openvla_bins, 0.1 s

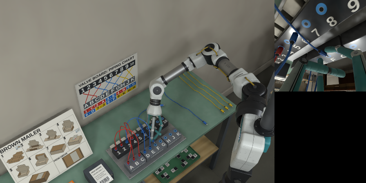R 80 265 1783, -9 96 26, 84 21 -51, 49, tips 0 54 154, 17 10 199, -17 10 199. Base. Camera 1565, -2 -67 -74

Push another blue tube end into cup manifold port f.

128 130 128 128 128 128 72 128 128 128 128 128 128 128 128 128 128 128 128
